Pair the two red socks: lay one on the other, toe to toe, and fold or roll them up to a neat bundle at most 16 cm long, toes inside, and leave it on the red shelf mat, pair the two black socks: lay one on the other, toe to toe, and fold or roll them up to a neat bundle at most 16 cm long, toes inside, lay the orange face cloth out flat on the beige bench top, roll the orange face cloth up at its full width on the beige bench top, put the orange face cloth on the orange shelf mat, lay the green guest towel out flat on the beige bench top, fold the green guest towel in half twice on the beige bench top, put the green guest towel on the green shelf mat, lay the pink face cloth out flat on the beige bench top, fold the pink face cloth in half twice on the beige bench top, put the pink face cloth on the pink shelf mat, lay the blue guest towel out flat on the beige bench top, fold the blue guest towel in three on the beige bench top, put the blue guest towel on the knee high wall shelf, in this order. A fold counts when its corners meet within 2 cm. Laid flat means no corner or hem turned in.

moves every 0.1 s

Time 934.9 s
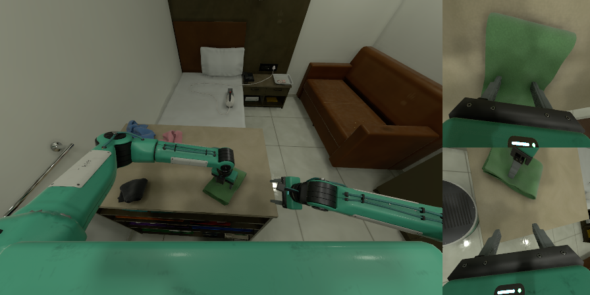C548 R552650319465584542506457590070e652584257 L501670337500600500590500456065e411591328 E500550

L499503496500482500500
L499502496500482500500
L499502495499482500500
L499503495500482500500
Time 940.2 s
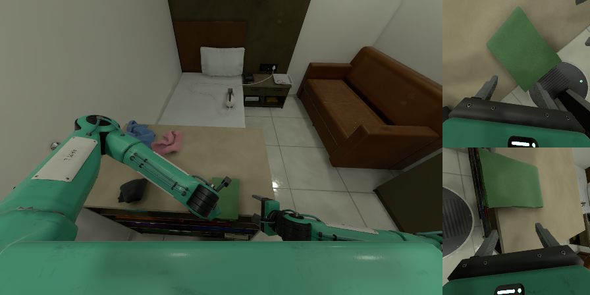C548 R531660305466576555505443582083e640610256 L487652307505595532551525418085e404576331 E500550

R490501495503500499500 L498503494508514499497
R491501495503500499500 L498502494508514500500
R491501494503500500500 L498502494509514500500e503496502
R491501494503500500500 L498502495509514499500e501495502
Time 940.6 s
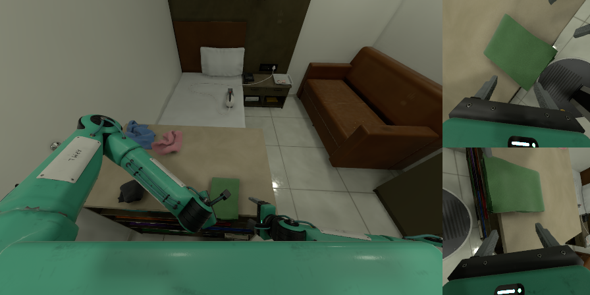C548 R528660303467574558505440580083e637615255 L486653305512591540536534413082e406576331 E500550

R490501494503500500500 L498502494508515499500
R490502495503500500500 L497502494508514500500
R490501495503500500500 L497502494508514499504e492505496
R491501495503500500500 L498503494508515499500e484512492
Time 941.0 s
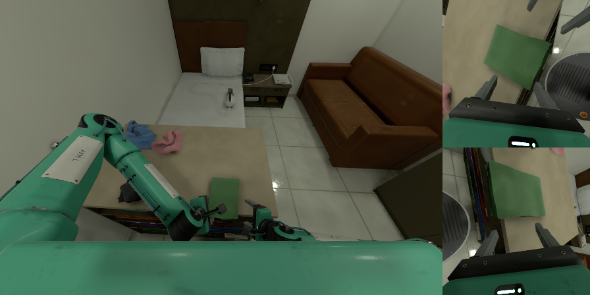C548 R523661301466571561505436577083e633620253 L485655303524584548515546412082e404576331 E500550

R490501494503500500500 L498503494508515499500e480515489
R490502494503500499500 L498504494508514499500e479515488
R490502494503500499500 L498506494509513499500e480517486
R489504494505500500500 L500509494511509499500e485528483
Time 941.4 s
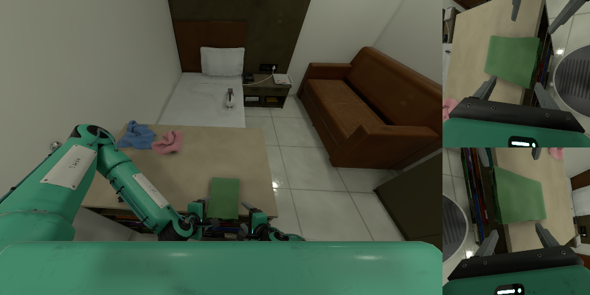C548 R519662299467569564504433574083e629624252 L485657301536578552497557418086e396583326 E500550

R488505494508500500500 L501511493513504499500e491540480
R487506494510500499500 L502514492514501498503e494544477
R487507494510500499500 L502515492515501497500e495542475
R488510496509500500500 L502517495515501498495e495538474
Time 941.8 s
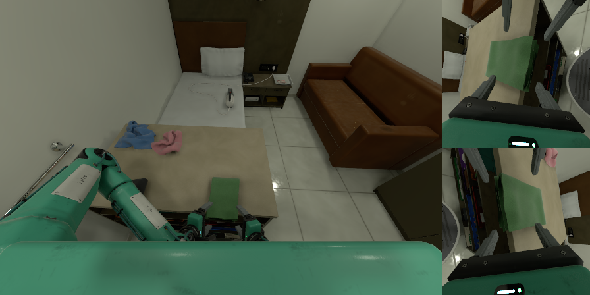C548 R514665297468560573504424565083e624630247 L486663298540565565495572431089e393601317 E500550

R490513499509500500500 L502518499514501498500e494533474
R494515507507500499500 L502519506511500498500e491523477
R497517514505500500500 L502520513507500499500e489515481
R500516522503500500500 L501517521e485508483
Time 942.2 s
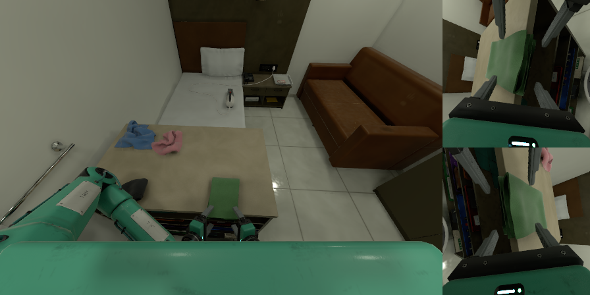C548 R511672300468552579503417556083e620633246 L487671301542552574496583444084e390612307 E500550

R502513525 L501513524e483504485
R502506517 L500507516e489501490
L500502505e495500496
hold
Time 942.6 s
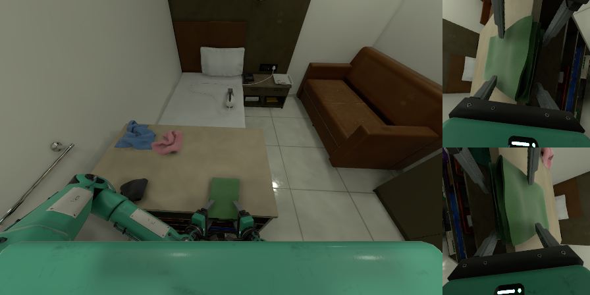C548 R512675307468552579503417555083e620633249 L487675308542552574496583444084e385613302 E500550

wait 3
R500500500 L500499500
hold
R500500499
L500500499
hold
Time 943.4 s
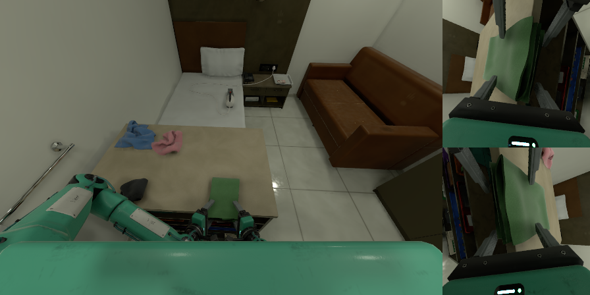C548 R512676307468552579503417555083e620633250 L487675308542552574496583444084e385613302 E500550

hold
R500495498500500500493 L500495499500500500492
R500491497500500500483 L500491498500500500482e494501495
R500491495 L499491495
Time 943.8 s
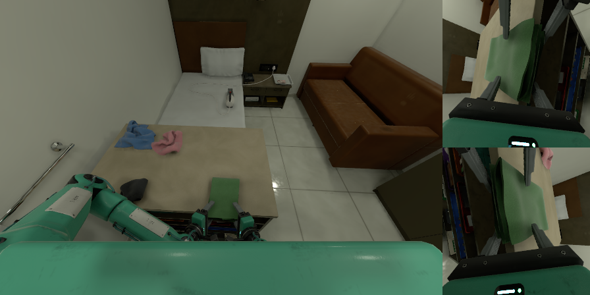C548 R512674306468552579503417556066e620633249 L487674308542552574496583444067e384613301 E500550

R499492493501500500492 L499491493501500500490
R499492492 L499492493
R500495494500500500490 L499495495500500500491
R500495496 L500495496
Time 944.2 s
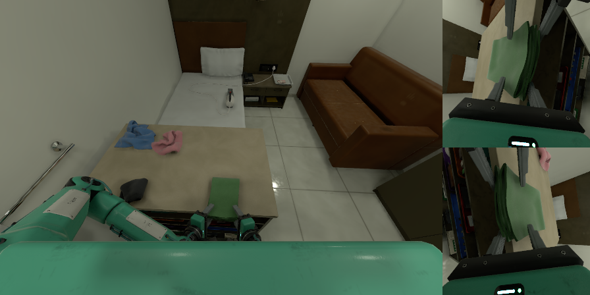C548 R511671304468551580503417555048e621633248 L487671305542552574496583444048e383614300 E500550

R500495496500500500492 L500495497500500500492
R500496497 L500495497
R499497498 L500496498
hold
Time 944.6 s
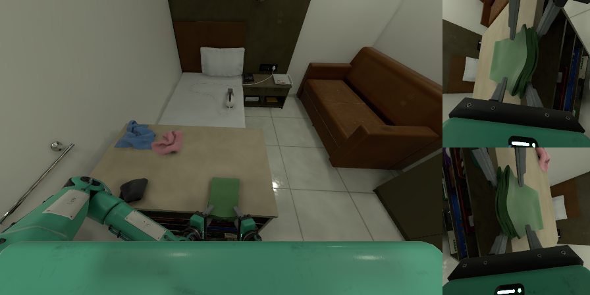C548 R511669303468551580503417555041e621633248 L487669304542552574496583444040e383614300 E500550

R500498499
hold
hold
hold
R499501499500500500494 L500500499500500500494
